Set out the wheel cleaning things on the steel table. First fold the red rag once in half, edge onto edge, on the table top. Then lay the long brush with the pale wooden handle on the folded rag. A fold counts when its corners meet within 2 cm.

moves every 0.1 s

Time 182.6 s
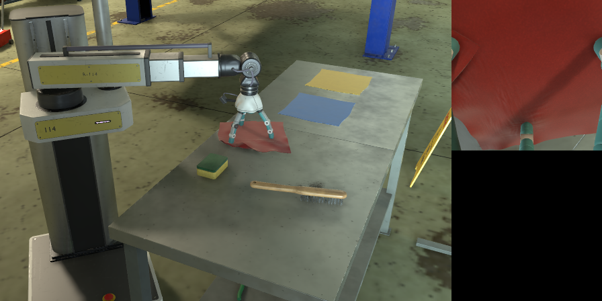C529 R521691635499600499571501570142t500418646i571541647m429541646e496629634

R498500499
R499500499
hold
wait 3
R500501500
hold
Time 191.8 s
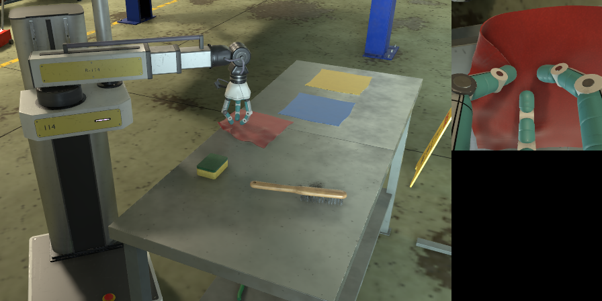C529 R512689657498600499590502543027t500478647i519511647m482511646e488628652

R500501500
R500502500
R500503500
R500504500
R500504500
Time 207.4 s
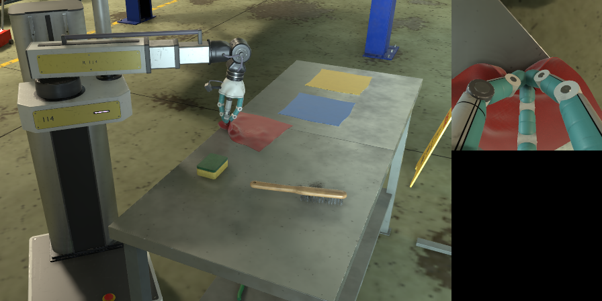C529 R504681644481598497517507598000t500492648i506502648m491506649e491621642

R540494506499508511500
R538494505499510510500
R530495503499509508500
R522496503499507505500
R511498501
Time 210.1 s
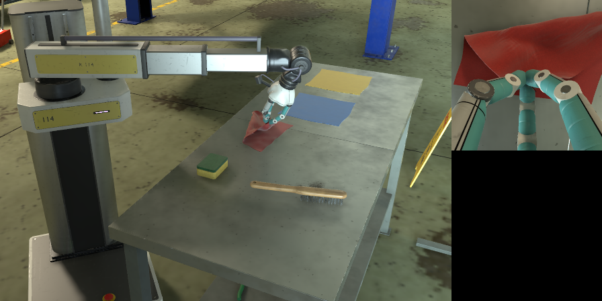C529 R538677633465591521576514564000t500492648i506502648m491506649e534621621

R499500497500504500500
R499500494500508500500
R498500490500512500500
R497500487500515500500
R496499486501517500500
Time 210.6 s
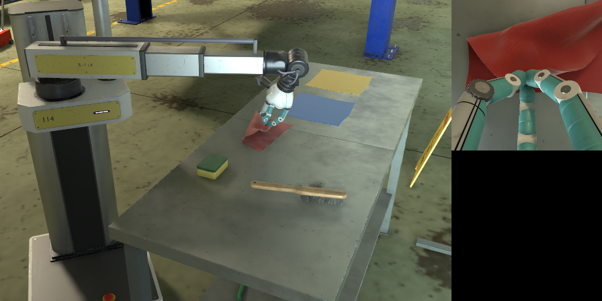C529 R537677629470591528587514548000t500492648i506502648m491506649e531621615

R496499486500517500500
R496500486500517500500
R495500485500517500500
R495500485500517500500
R494500485499516500500
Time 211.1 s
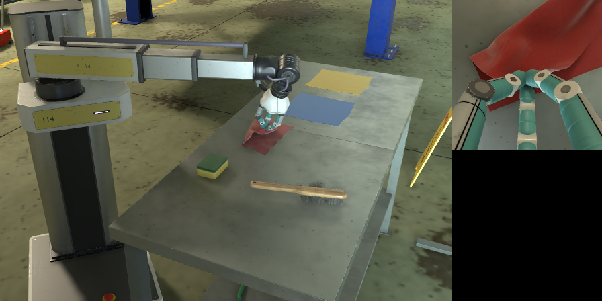C529 R535677621480591536597514519000t500492648i506502648m492506649e523621604

R494500485499516500500
R494500485500516500500
R495499488500514500500
R496499492500510500500
R498500496500505500500
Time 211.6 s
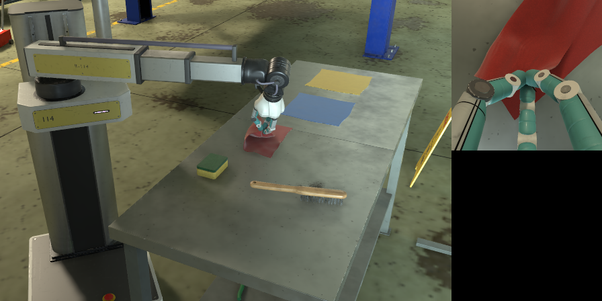C529 R532677615489591539599514495000t500492648i506501648m492506649e515620596

hold
hold
hold
R502500511
R504500522
R506500530
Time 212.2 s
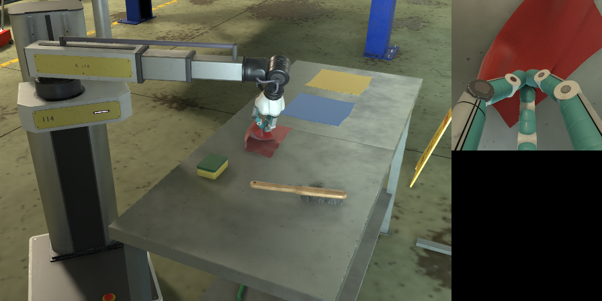C529 R533677620489591539599514495000t500492648i506501648m492506649e515621600

R507500531
R506500526
R504500518
R501500509
hold
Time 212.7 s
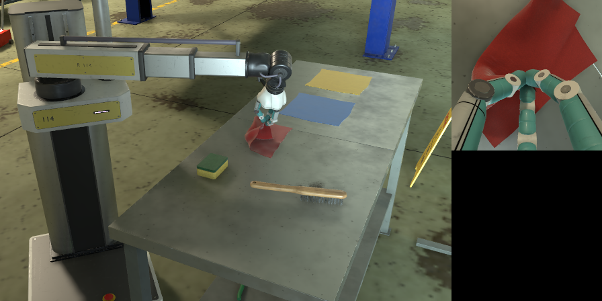C529 R536677631489592539599514495000t500492648i506501648m492506649e517621610

R500500500
hold
R505500495
R531500471
R559500444
R569501424
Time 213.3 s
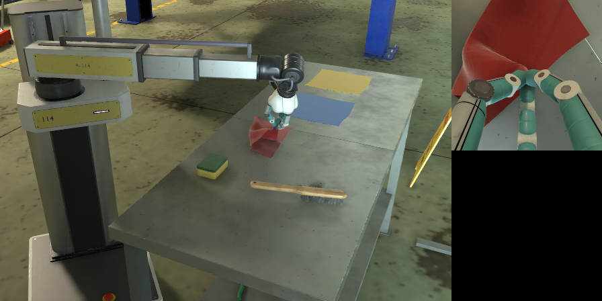C529 R548677620489591539599514495000t500492648i506501648m492506649e530621600

R558500416
R535500411
R516500414
R503500446
R500500481
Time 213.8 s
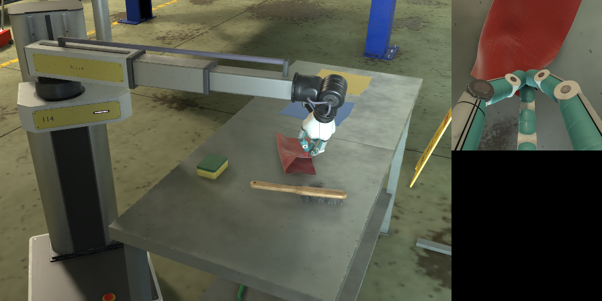C529 R565677578489591540599514495000t500492648i506501648m492506649e548621562

R499501500
hold
hold
hold
hold
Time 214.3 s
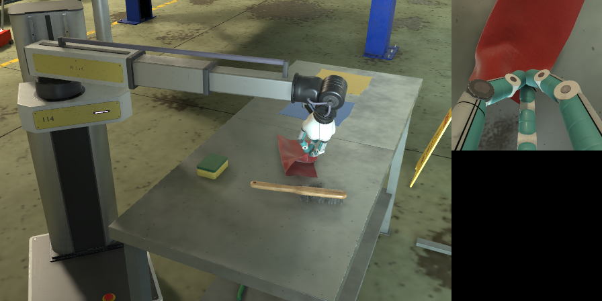C529 R565677578489591539599514495000t500492648i506501648m492506649e548621562

R500501500
R500507500e500508500
R500515500e500515500
R500520500e500520500
R500517500e500517500
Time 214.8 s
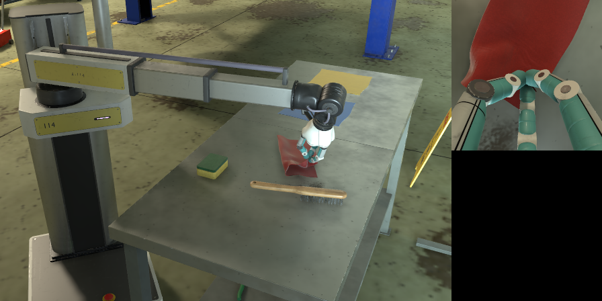C529 R565682578489591539599514495000t500492648i506501648m492506649e548626563

R500508500
hold
hold
hold
R501500498500497500500
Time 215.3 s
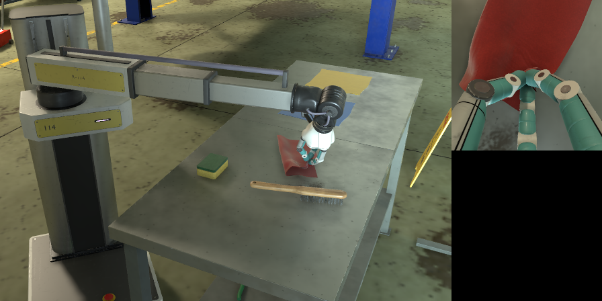C529 R565684578489591539599514496000t500492648i506501648m492506649e548628563

R502501496500492500500
R503501493500487500500
R504500491500484499500
R504499490500483499500
R504500490500483500500
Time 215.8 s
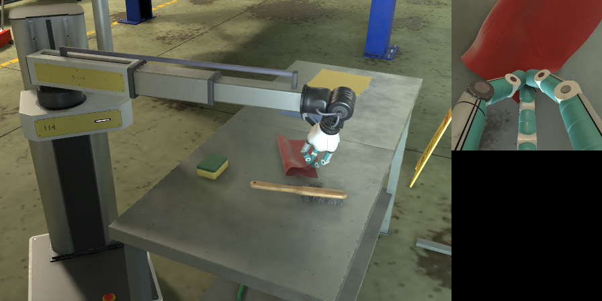C529 R567684574481591536597513518000t500492648i506501648m492506649e554628561

R503500492500486501500
R502500494500490501500
R501499497500495500500
hold
hold
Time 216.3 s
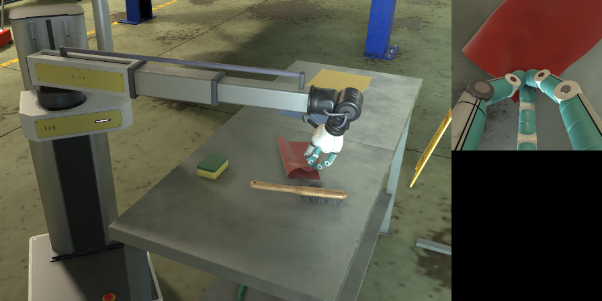C529 R568684572475591532593514533000t500492648i506501648m491506649e559628560

R499500499500502500500
R499500497499505500500
R498500495500509500500
R498499494500511500500
R498499495500510500500
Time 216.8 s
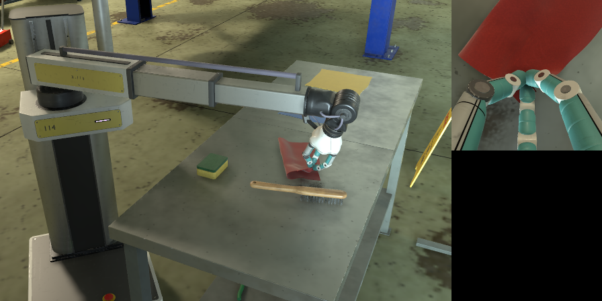C529 R567684569479591535597514520000t500492648i506501648m492506649e556628557

R499500497500507500500
Rt500502498i495499496m507495495
R499500499500501500500t500491499i506506498m496502497
R500500500t500485499i514510498m488506497
Rt500484499i515511499m487507498
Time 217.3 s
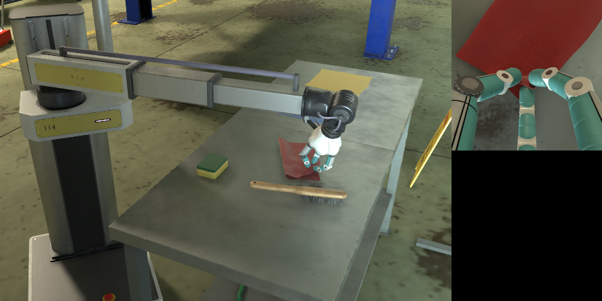C529 R567684569481591536598514516017t500482647i513507646m486508646e555628556

Rt500491500
Ri505503501
Rm498501500
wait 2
R504500494
R510500489
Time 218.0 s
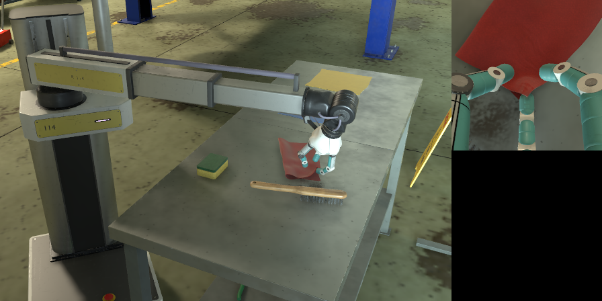C529 R567684569481591536598514516033t500476647i521512647m479513646e555628555

R513500485
R513500485
R508500490
hold
R500500500
